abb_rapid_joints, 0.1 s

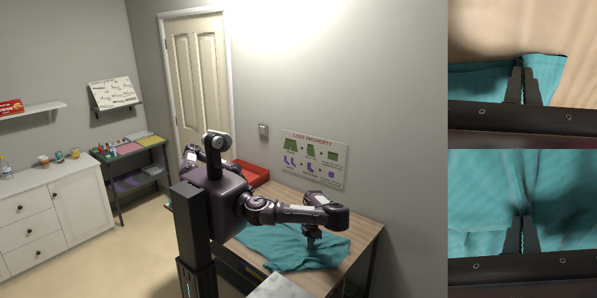R joints 98 65 -115 115 -73 -4 162, 402 -293 37, 0 0 -100, -40 -91 0, 3. L joints 97 52 -118 113 -50 -19 53, 499 190 33, 36 -10 -93, 93 0 36, 3. Torso joints 696. Base. Camera -697 -884 1100, 63 68 -39, 71 -70 -7
T_ROB_R: MoveAbsJ [98.3,65.3,-115.0,115.0,-72.7,-4.2,162.1], vmax, fine, tool0;
T_ROB_R: g_MoveTo 2.7;
T_ROB_L: MoveAbsJ [96.8,52.5,-118.1,112.8,-50.2,-19.2,53.5], vmax, fine, tool0;
T_ROB_L: g_MoveTo 2.8;
Set_torso [695.5];
Set_base [0.0,0.0,0.0];

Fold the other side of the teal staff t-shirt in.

T_ROB_R: MoveAbsJ [98.0,65.4,-115.1,115.0,-72.4,-4.5,162.1], vmax, fine, tool0;
T_ROB_R: g_MoveTo 0.5;
T_ROB_L: MoveAbsJ [96.1,52.5,-118.3,112.9,-49.3,-20.2,53.1], vmax, fine, tool0;
T_ROB_L: g_MoveTo 5.8;
Set_base [-0.1,0.0,0.0];
